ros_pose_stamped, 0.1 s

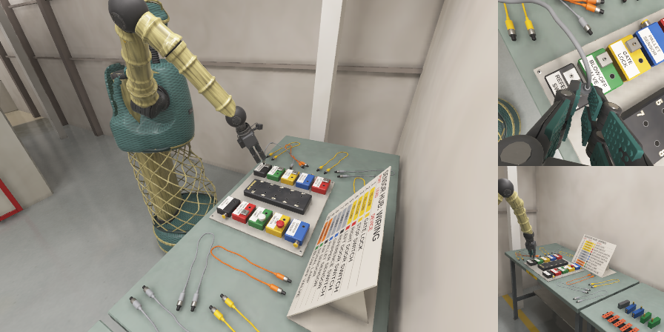R 667 -379 977, 37 19 -91, 42 -91 -1, 13. Base. Camera 793 -1314 1510, -16 84 -52, 99 16 -5
pose: {position: {x: 0.6672, y: -0.3790, z: 0.9771}, orientation: {x: -0.954, y: -0.211, z: -0.208, w: 0.051}}
gripper: {position: 0.0135}
base: {forward: 0.0000, left: 0.0000, turn_left: 0.000}

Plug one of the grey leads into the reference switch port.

pose: {position: {x: 0.6674, y: -0.3796, z: 0.9596}, orientation: {x: -0.954, y: -0.200, z: -0.219, w: 0.050}}
gripper: {position: 0.0004}
base: {forward: -0.0001, left: 0.0000, turn_left: -0.001}
